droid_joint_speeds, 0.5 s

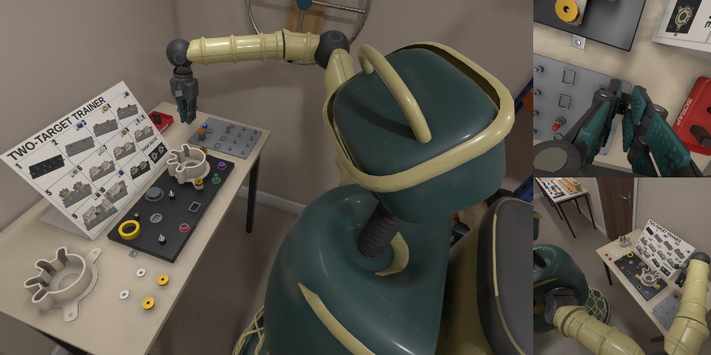R joints 127 49 55 96 -67 -83 -65, 769 -330 131, -1 1 -100, 98 22 -1, 13. Torso joints 420. Base. Camera 101 324 737, 31 -64 -70, -85 -51 9

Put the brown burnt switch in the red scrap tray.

[-0.28, -0.32, 0.05, -0.60, 0.06, 0.05, -0.27, 1.00, 0.002, 0.000, 0.000, 0.000]
